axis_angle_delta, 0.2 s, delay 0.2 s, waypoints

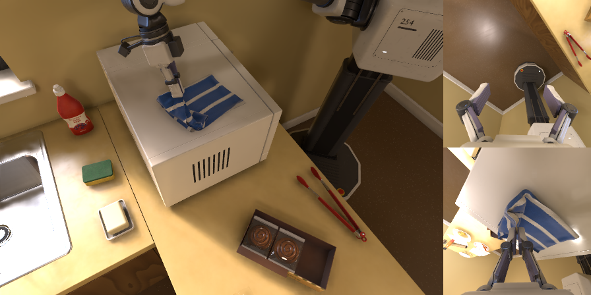R 582 -641 349, 17 31 -94, -98 -9 -20, 3. L 564 247 400, 0 0 -100, 0 -100 0, 96. Camera 1034 -419 844, -54 -12 -84, -27 96 4

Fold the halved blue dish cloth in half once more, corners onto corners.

right position: -2.8 0.9 -0.1; rotation: 0.59 0.79 0.18 7.2; gripper: 0.3
left position: 0.0 0.0 0.0; rotation: -0.67 -0.74 0.04 0.1
